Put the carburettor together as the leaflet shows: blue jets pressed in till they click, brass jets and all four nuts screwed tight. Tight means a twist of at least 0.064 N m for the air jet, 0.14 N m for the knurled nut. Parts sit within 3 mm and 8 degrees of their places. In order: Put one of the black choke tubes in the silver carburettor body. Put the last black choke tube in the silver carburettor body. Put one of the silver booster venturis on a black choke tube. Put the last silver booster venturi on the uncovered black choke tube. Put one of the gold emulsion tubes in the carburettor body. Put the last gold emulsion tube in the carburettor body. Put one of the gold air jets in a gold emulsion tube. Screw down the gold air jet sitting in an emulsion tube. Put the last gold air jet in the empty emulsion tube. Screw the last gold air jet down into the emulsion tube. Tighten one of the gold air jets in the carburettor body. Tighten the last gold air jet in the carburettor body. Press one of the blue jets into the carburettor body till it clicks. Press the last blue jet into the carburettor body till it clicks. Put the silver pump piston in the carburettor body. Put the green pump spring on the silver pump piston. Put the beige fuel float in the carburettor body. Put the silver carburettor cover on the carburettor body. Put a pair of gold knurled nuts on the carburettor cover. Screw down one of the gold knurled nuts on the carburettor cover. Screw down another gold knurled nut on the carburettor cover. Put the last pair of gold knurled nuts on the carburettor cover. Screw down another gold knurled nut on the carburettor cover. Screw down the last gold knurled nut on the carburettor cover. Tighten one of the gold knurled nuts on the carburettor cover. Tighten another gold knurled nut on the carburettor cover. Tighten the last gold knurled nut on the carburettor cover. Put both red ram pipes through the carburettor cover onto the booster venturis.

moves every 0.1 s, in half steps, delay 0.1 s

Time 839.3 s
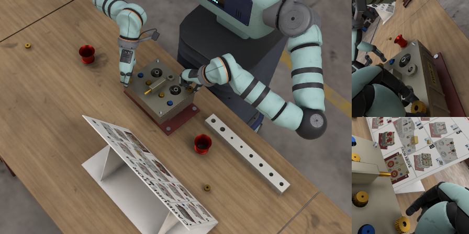C559 R485803463500600500479500402020t512516604i513562605m505536562e458786546 L535802456500600500592500461008t512477604i514451606m505462557e618773411

Li503512496
Lt498486497
Lt498485498i502513496
hold
Li500513496
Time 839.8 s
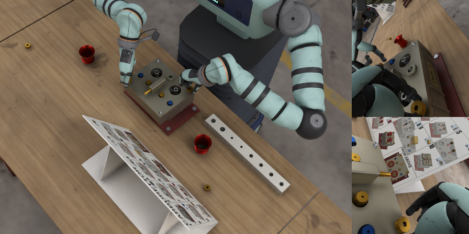C559 R485803463500600500479500402020t512516604i513562605m505536562e458786546 L535802456500600500592500461005t506475605i520453606m505462557e618773411

Lt496498499i504501499
Lt495500499i505499499
Lt496502500i503497500
Lt501505500i499495500
Lt507507500i492493500
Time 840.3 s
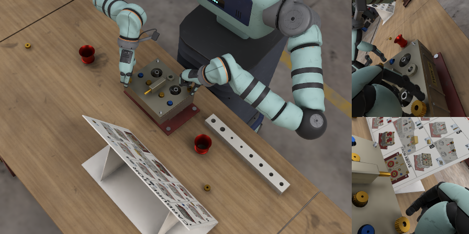C559 R485803463500600500479500402020t512516604i513562605m505536562e458786546 L535803456500600500592500461006t500475605i525451606m505462557e618773411

Lt512506500i488494500
Lt512503500i490497500
Lt507498499i494503499
Lt504491498i499510498
Lt501487497i501514497
